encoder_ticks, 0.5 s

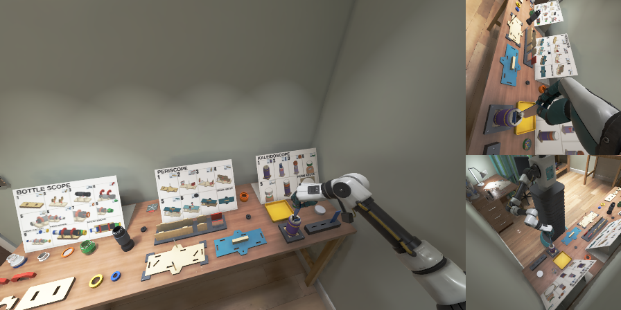R joints 6 59 110 81 -67 -53, 462 -376 1043, 30 -9 -95, 43 90 5, 0, tips 15 39 124, 24 51 125, 6 53 125, -10 43 56, -22 41 51. Torso joints 448. Base. Camera 79 -22 1573, 83 -15 -54, -18 -98 0
2121,2723,3302,2973,1288,1442,0,15,39,124,24,51,125,6,53,125,-10,43,56,-22,41,51,448,0,0,2048

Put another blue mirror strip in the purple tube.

2066,2719,3342,2895,1354,1505,0,18,58,116,21,41,121,5,44,120,-10,42,56,-21,41,52,448,0,0,2048
